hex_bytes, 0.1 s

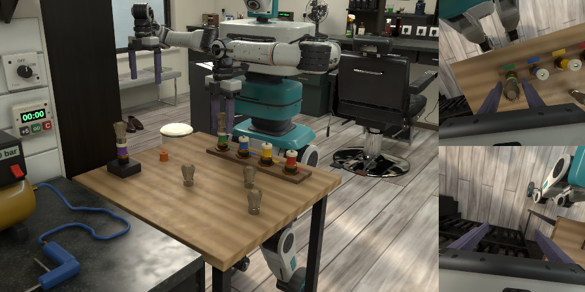R -295 362 1635, 0 100 0, 80 0 -61, 128. L 12 448 1288, 0 100 0, 65 0 -76, 54. Base. Camera 542, 0 37 93, 100 0 0

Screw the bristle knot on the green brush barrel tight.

8008008008008008000008008008008008035DB945800800800
